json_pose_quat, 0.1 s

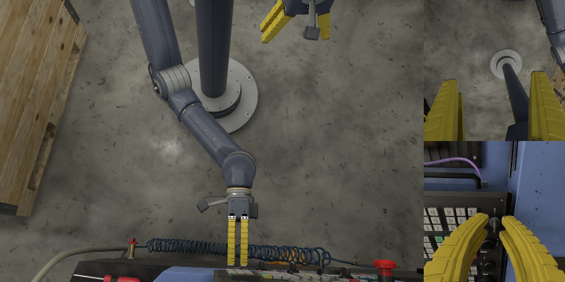R 906 -189 1025, 95 -30 0, 3 8 -100, 21. L 440 74 1204, 0 0 -100, -19 -98 0, 110. Camera 852 -236 1873, -29 8 -95, 26 97 0
{"right": {"position": [0.906, -0.189, 1.025], "rotation": [0.441, -0.392, 0.587, -0.554], "gripper": 0.021}, "left": {"position": [0.440, 0.074, 1.204], "rotation": [0.001, 0.995, -0.097, -0.001], "gripper": 0.110}}

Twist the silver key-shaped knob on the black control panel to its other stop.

{"right": {"position": [0.879, -0.180, 1.025], "rotation": [0.442, -0.392, 0.587, -0.554], "gripper": 0.062}}
